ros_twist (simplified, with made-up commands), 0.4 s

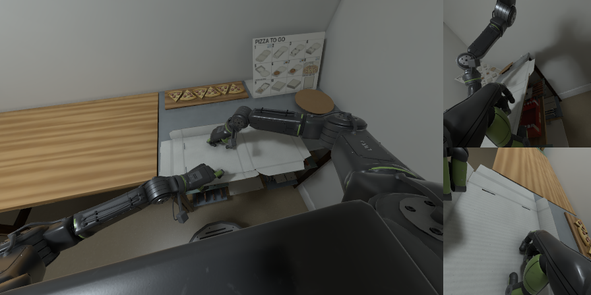R 485 -105 822, -6 -12 -99, 46 88 -14, 29, tips 16 16 107, 16 76 107, 6 44 75, -10 40 66, -22 39 60. L 313 -37 846, 13 -39 -91, -29 87 -41, 32, tips 18 -14 108, 16 -78 108, 6 -44 74, -10 -40 66, -21 -39 60. Base. Head -13 56. Camera 88 -16 1431, 54 -12 -83, -22 -97 0

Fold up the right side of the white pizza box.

right_twist: {linear: {x: -0.001, y: 0.001, z: 0.001}, angular: {x: 0.00, y: 0.00, z: 0.00}}
right_gripper: {position: 0.035}
right_thumb: {thumb_x: 0.000, thumb_y: 0.000, thumb_z: 0.000}
right_index: {index_x: 0.000, index_y: 0.007, index_z: 0.000}
right_middle: {middle_x: 0.000, middle_y: 0.000, middle_z: 0.000}
right_ring: {ring_x: 0.000, ring_y: 0.000, ring_z: 0.000}
right_little: {little_x: 0.000, little_y: 0.000, little_z: 0.000}
left_twist: {linear: {x: 0.070, y: -0.003, z: 0.035}, angular: {x: 0.00, y: 0.00, z: 0.00}}
left_gripper: {position: 0.028}
left_thumb: {thumb_x: -0.002, thumb_y: -0.002, thumb_z: 0.000}
left_index: {index_x: 0.000, index_y: 0.000, index_z: 0.000}
left_middle: {middle_x: 0.000, middle_y: 0.000, middle_z: 0.000}
left_ring: {ring_x: 0.000, ring_y: 0.000, ring_z: 0.000}
left_little: {little_x: 0.000, little_y: 0.000, little_z: 0.000}
cmd_vel: {linear: {x: 0.000, y: 0.000}, angular: {z: 0.000}}
head: {pan: 0.00, tilt: 0.00}
